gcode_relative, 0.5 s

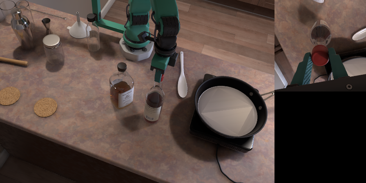R 361 206 1208, 1 1 -100, -100 3 -1, 32. Camera 982 306 1969, -56 -16 -81, -35 94 6

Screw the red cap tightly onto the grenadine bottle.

G91 G1 X0.5 Y0.6 Z9.4 A0.1 B-0.4 C9.1 S0.5
